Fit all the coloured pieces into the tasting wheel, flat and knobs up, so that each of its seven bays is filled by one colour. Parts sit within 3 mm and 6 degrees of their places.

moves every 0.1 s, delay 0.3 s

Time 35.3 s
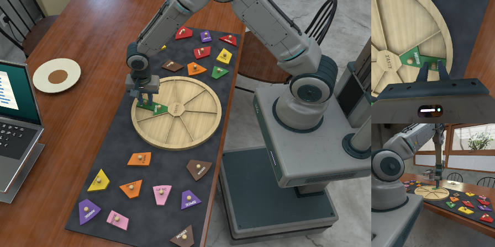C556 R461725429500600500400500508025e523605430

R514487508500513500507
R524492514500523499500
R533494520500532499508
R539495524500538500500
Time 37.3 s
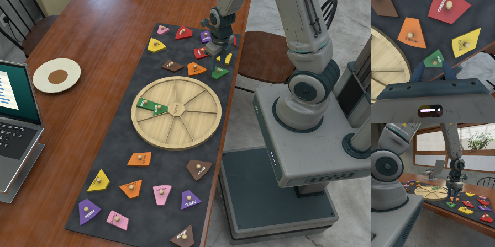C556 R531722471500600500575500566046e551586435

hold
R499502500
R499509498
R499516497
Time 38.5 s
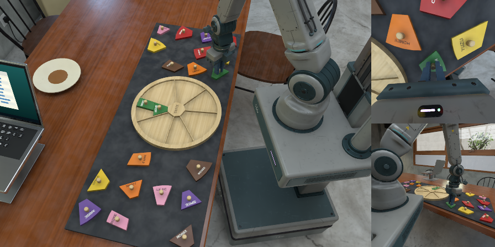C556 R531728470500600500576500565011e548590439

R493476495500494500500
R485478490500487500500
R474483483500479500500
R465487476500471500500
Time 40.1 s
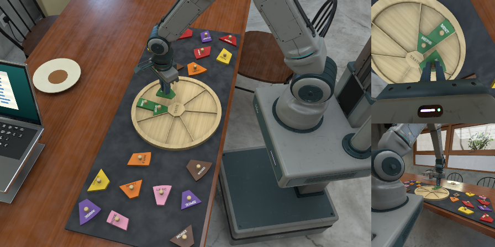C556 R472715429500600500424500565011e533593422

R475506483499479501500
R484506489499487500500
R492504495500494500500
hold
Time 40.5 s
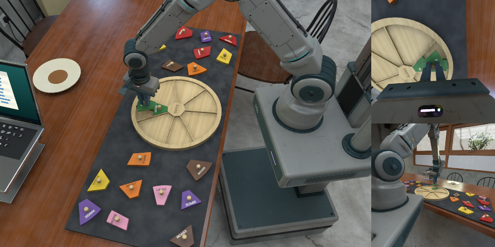C556 R460717420500600500405500532011e525600422

hold
hold
R502506501500500506500
R503512501500500512500
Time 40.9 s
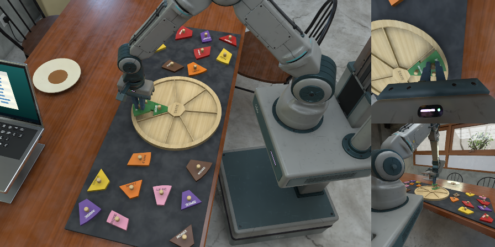C556 R458718418500600500404500527011e523602422

R503512501500501509500
R502511500
R503508500
R506504501500500499500
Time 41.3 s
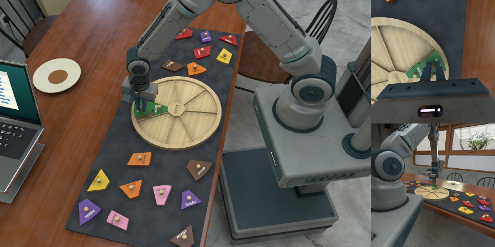C556 R459722419489599500404489527011e525600422

R504504501500500494500
R501506501500500489500
R500506500500500491500
hold
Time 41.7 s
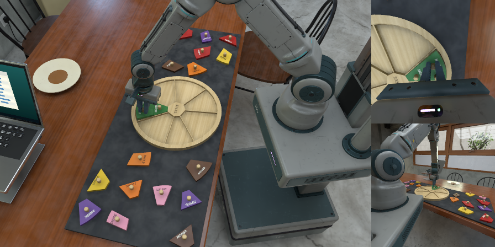C556 R460725419495600500404495527011e523602422

hold
hold
R501500500500500500514
R501500500500500500513
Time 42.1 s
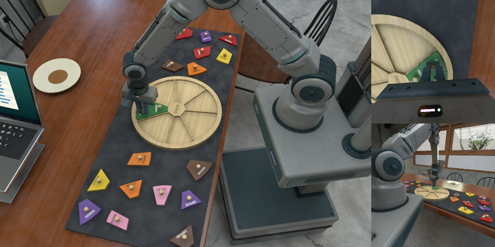C556 R460726419500600500404500527011e520605422

hold
hold
R499498500
R499489500
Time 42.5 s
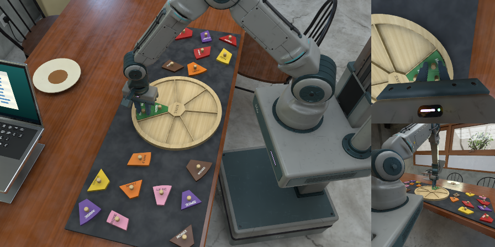C556 R460726419500600500404500528025e521605422

R500480499
R499481491500503500500
R499488480500506500507
R497492464500509500500
R497493452500513499507
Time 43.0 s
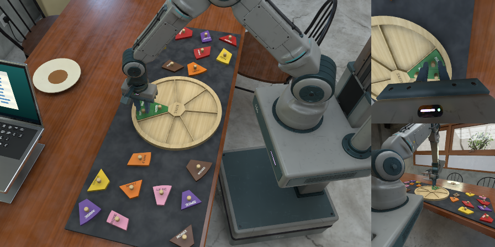C556 R460720418500600500404500529024e523601421

R496496442500516499500
R496498437500517500508
R497499435500518500500
R497500435500518500500
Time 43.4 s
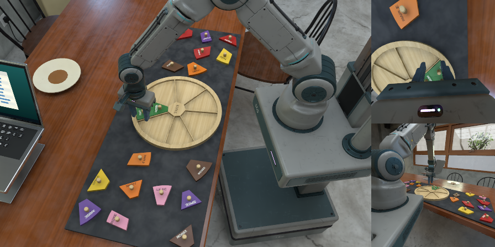C556 R459717401500600500410500543038e522600409

R496501435500518500500
R496503436500517500500
R496505442500515500500
R497508452500513500500
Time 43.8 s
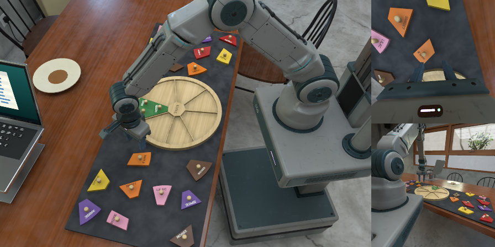C556 R457717373500600500425500566046e520602391

R498511466499510500500
R499513478499506500500
R499509490500503500500
R500503497
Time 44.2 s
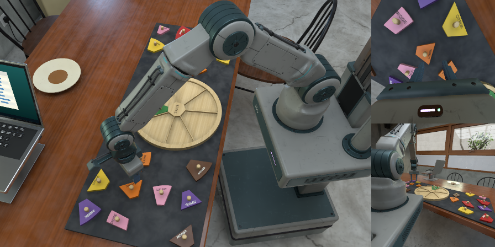C556 R456719349500600500441500581046e519609377

hold
hold
R499508501
R499515502
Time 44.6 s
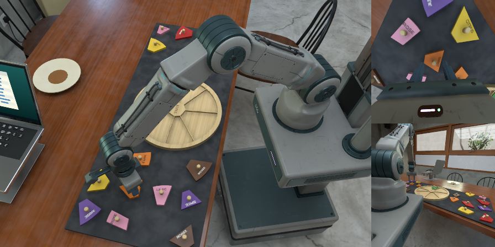C556 R456723345500600500445500583046e518611375

R499513502
R500507501500500500460
R500503500500500500460
R500501500500500500471
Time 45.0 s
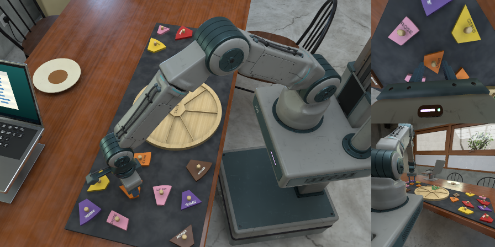C556 R455727346500600500444500583046e516613375

hold
R500498500
R500489500
R500480501
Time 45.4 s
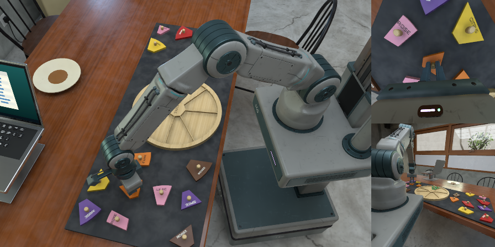C556 R455728346500600500444500583012e516613375

R504477509500502500500
R508479519500504500500
R514483532500507500500
R519487543500509500500
